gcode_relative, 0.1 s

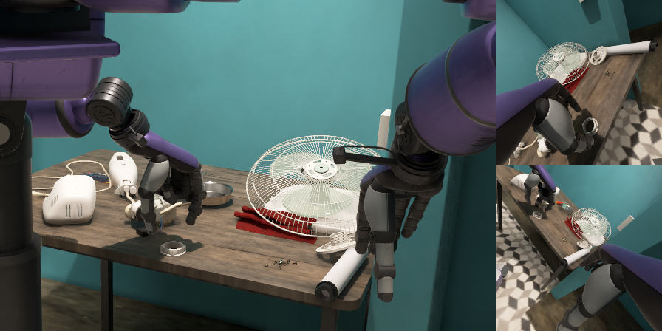R 656 -107 912, 0 0 -100, 42 91 0, 168, tips 26 -19 216, 37 182 218, 7 183 219, -22 184 213, -49 181 180. L 430 410 836, 0 2 -100, -96 -26 -1, 53, tips 26 -27 218, 26 -137 219, 11 -76 130, -17 -70 116, -37 -68 105. Camera -41 -1032 1406, 40 87 -27, 91 -41 5

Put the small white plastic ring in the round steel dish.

G4 P0
